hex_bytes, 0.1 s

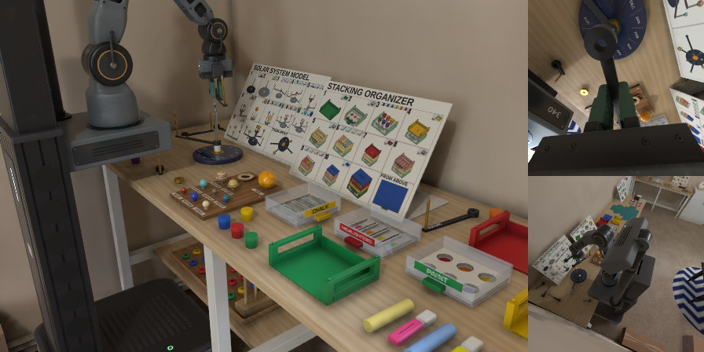R -155 299 1466, 0 100 0, 96 0 27, 12. Base. Camera 1285, -1 37 93, 100 2 0

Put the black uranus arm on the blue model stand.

7C97F880A7EE7F77C6FFF800800800
